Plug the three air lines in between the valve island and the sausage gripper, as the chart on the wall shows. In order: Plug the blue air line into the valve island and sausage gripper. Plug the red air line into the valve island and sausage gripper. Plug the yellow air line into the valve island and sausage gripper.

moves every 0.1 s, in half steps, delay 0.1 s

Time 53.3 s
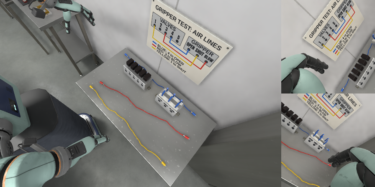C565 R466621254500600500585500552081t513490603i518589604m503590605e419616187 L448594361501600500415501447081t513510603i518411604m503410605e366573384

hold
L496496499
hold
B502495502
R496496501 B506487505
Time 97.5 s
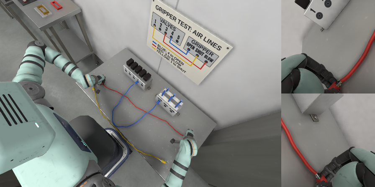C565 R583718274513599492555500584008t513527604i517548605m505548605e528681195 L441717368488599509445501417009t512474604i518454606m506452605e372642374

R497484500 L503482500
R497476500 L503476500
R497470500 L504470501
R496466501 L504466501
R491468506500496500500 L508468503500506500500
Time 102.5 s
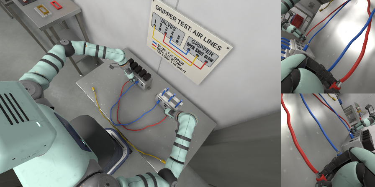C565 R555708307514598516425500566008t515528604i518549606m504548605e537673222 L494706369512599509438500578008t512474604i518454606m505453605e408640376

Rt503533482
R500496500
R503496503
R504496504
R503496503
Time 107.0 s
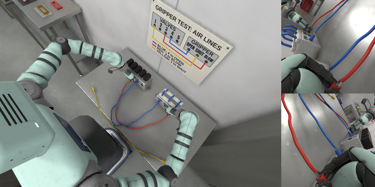C565 R557707309514598516425500566008t515528604i518549606m504548605e538672225 L494707369513598514423501563008t513474604i518454606m505453605e405636377

R506496503 L504496507
L507498507
R503498503 L507498507
R504498504 L506498509
hold
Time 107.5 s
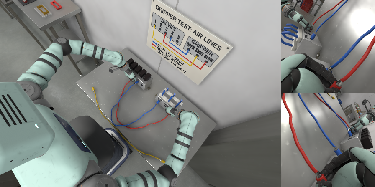C565 R557707309514598516425500566008t514528604i518549606m504548605e538672226 L496706370513598514423501563008t514474604i518454606m505453605e406637376

R504498504 L503498506
R506498506 L504498507
Rt499532483
R507498504 L506500509501498499500
hold
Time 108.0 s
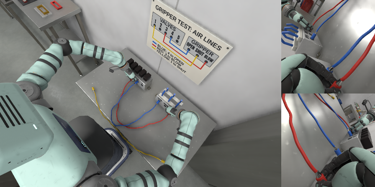C565 R557707309514598516425500566008t514528604i518549606m504548605e538672226 L496706370513598514423501563008t515474604i518453606m505453605e407638376

L504498510
R507498507
L506498511
hold
hold
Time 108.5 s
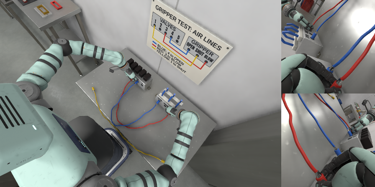C565 R558707309514598516425500566008t514528604i518549606m504548605e538672227 L496706370513598514422501563008t516474604i518453606m505453605e407638376

L506500511
R508498509 L507500513t503467483i497525486m499510495
hold
hold
Lm500508496
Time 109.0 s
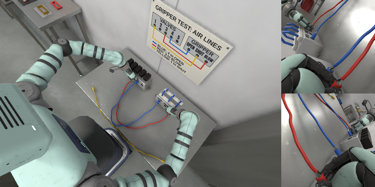C565 R558707309514598516425500566008t515528604i518549606m504548605e538672227 L496706370513598514422501563008t516474604i519453606m503454605e407638376

hold
L505500514
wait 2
L508500514t501467483m501507497
hold
L505500514t502466483i497525487m501511495
hold
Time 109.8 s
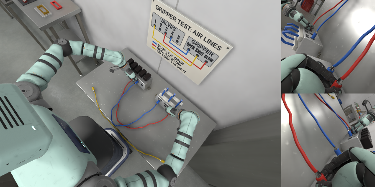C565 R558707309514598516425500566008t515528604i518549606m504548605e538672227 L496706370513598514422501563008t516474604i519453606m503453605e407638376

hold
L507500513500500500500
R507498507 L504502513
L503502511501504499500
R506498506 L501502510501506499500
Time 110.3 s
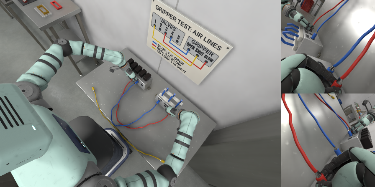C565 R557707309514598516425500566008t514528604i518549606m504548605e538672227 L496706370513598514423501563008t516473604i519452606m503454605e407638376

L500502511501506499500
L500502511501508499500
R504498504 L500500511503508500500
L500500511503506500500t501468483i497527485m501511494
R504498504 L498500510501506499500
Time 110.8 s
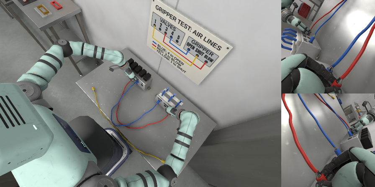C565 R557707309514598516425500566008t514528604i518549606m504548605e538672226 L496706371515598514428501570007t516472604i518452606m503453605e406640376

hold
R503498503 L500500508500502500500
Rt498532483
hold
hold
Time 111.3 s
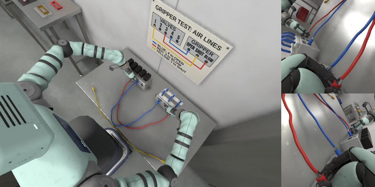C565 R557707309514598516425500566008t514528604i518549606m504548605e538672226 L496706371516598514431502572008t516472604i519452606m502453605e406640376

L501500510
R504498504500498500500 L501502513
L501502513
L501502513
L503502511
L503502511
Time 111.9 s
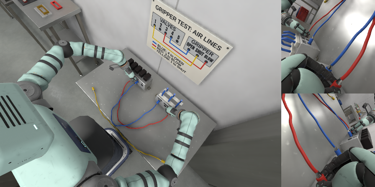C565 R557707309513598516424500565008t514528604i518549606m504548605e538672226 L496706371516598514431502572008t515472604i519452606m502452605e406641376

L503500511
L504500513
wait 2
L504502513
L505502514
Li497526486
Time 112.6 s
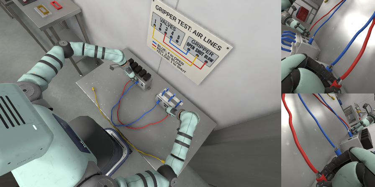C565 R557707309514598516424500565008t513528604i518549606m504548605e538672226 L496706372516598513431502572008t515472604i519452606m503453605e407641376

R504498504
hold
L504502516
hold
hold
L507502516
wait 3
R504498504 L504502513
R503498503 L500502508
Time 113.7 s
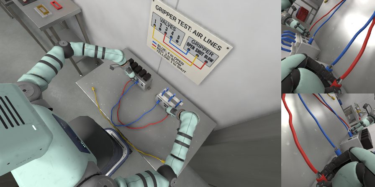C565 R557707309514598517424500565008t513528604i518549606m504548605e538672227 L496706372516598513431501572008t516472604i519452606m503453605e408641376

R501498501t500531484i498477488 L497502503
R500498500 L496502499
R499498499 L494502497
R497498497i497479489 L493502496
R496498496 L493500496
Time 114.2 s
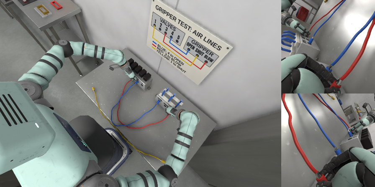C565 R557707309514598516424500565008t513528604i519549606m504548605e538672225 L496706371517598514431502572008t514472604i518452606m502453605e406640376

L492500494
R494496494 L493500496
Lt505467483
R493498496
Rt502532484i497480491
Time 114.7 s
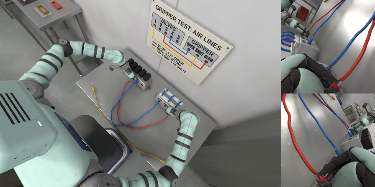C565 R557707308514598516424500565008t512527604i519548605m504548605e538672224 L496707371517598514430501572008t513472604i518452606m502452605e405640376

R494496497500500500500
hold
Rt503533484i498479489
hold
Lt506467482
hold
Rt504533483
R496496499 L497496497500500500500
hold
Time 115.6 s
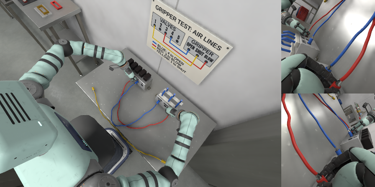C565 R557708308514598516425500566008t512527604i518548605m504548605e538672224 L496707371517598514431501572008t514473604i518452606m502453605e405640376

hold
hold
R497496497 L497496497
Rt505533483
hold
hold
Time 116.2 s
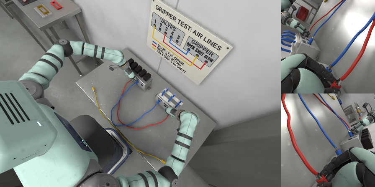C565 R557707308514598516424500565008t512527604i519548606m504548605e538672224 L496706371517598514431501572008t514473604i518452606m502453605e405640376

Rt503524490i499485493m500490495 Lt504475489i498519491m501508496
Rt501508498i500495499m500497499 Lt501492498i499506498m501502499
Rt500499500i499501500m500501500 Lt500501500i499499500m500499500
Rt499499500i499501500m500501500 Lt500501500i499499500m500499500
Rt500499500i499502500m500502500 Lt500501500i500498500m500498500
Rt500498500i500502500m500502500 Lt500501500i500498500m500498500
Rt500495499i500507499m500506499 Lt500505500i500493499m500494500
Rt501493500i500509499m500508500 Lt499506500i500493499m500494500
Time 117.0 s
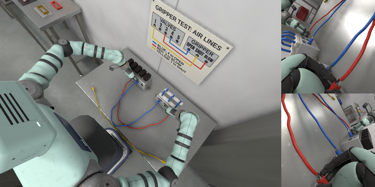C565 R557707308514598516424500565014t512524605i518551606m504551606e538672224 L496706371517598514431501572014t514476604i518449607m502450605e405640376

Rt501496500i499507500 Lt499503500i500495499m501495500
Rm499504500 Lt499499500i500499500
Rt500501500
Rt500501500 Li500501500
hold
hold
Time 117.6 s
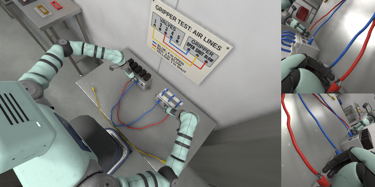C565 R557707308514598516424500565027t513520604i517559606m503559605e538672224 L496706371516598514431501572022t513478605i518444606m503444605e405640376

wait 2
R497496500
R494492497 L493494496
R490486493 L486490491
R490482490 L486484491
R492482489 L489480491
R492484491 L492482491
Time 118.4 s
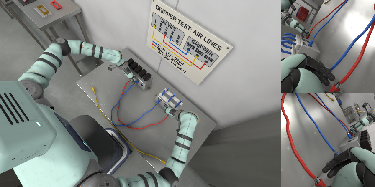C565 R555705307514598516424500565027t513520604i517559606m503559605e538672222 L493704370517598514430501572022t513478605i518444606m503444605e403639377

R494486494 L493486493
hold
hold
R497496500
R496488499e504486499 L500490497e499514496
R497474497e510460493 L500474497e493528490
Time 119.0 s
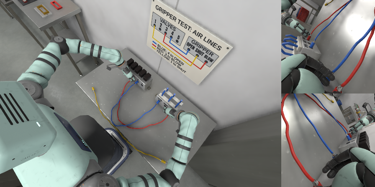C565 R555703306514598516424500565027t513520604i517559606m503559605e539671221 L493702369516598514431501572022t513478605i518444606m503444605e402637377

R497460497e510440493 L497460497e490528484
R497454497e506436497 L497456497e495518480
R499460499e500444500 L496464499e500510480
R499478499e499460501 L497478500e502514482
Re501482501 L500494500e504522487
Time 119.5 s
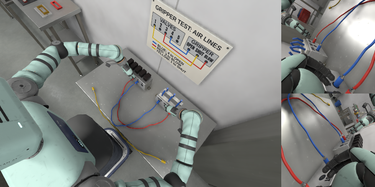C565 R554693306514598517424500565027t513520604i517559606m503559605e541655219 L492692369517598514431501572022t513478605i518444606m503444605e399642372

Le503516494
R500498500
hold
hold
R497496494500502500500t500496500i500504499m500504500 L493496496500498500500t500504500i500495500m500496500
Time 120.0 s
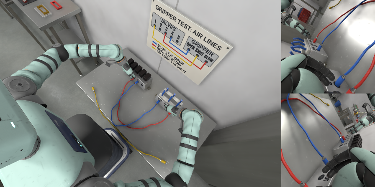C565 R555693306514598516424500565027t513520604i517559606m503559605e541654219 L493693369516598514430501572022t513478605i518444606m503444605e399644372

R499496490500504500500 L489496497500496500500t500507500i500493500m500493500
R502496484500508500500t500496500 L483496500500492500500t500506500
R503496480500512500500 L477496500500490500500
R503496472500514500500 L467496501499486501500
R502498462499518501500 L459498501499482501500
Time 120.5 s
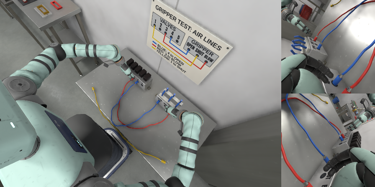C565 R555693302515598515430500571035t512516604i517563605m503563605e541654213 L488693369515598515426501567035t513484605i518437606m503437605e393643373

R501500455500524503500 L453500501499478501500
R501502449501528501500 L448500501499474501500
R502502448499528501500 L445504498499472501500
R502504448499528501500 L445506498499472501500
R502506448499530501500 L446506496499472501500
